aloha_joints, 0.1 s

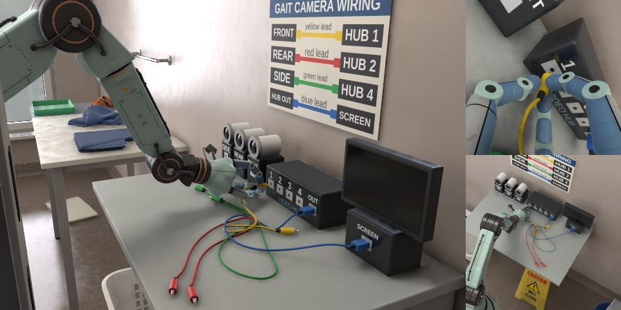R joints -9 42 105 16 -43 51, 697 70 41, 93 -4 -37, 15 -87 47, 9, tips 0 -11 145, 10 6 144, -11 8 145. Torso joints 287. Base. Camera 166 -791 427, 45 84 -29, 88 -47 0
[-0.160, 0.735, 1.832, 0.282, -0.755, 0.892, 0.06, 0.000, -0.011, 0.145, 0.010, 0.006, 0.144, -0.011, 0.008, 0.145, 0.287, 0.000, 0.000, 0.000]

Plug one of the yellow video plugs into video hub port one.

[-0.177, 0.744, 1.825, 0.346, -0.781, 0.855, 0.00, 0.001, -0.001, 0.139, -0.009, -0.003, 0.131, 0.006, 0.000, 0.135, 0.287, 0.000, 0.000, 0.000]
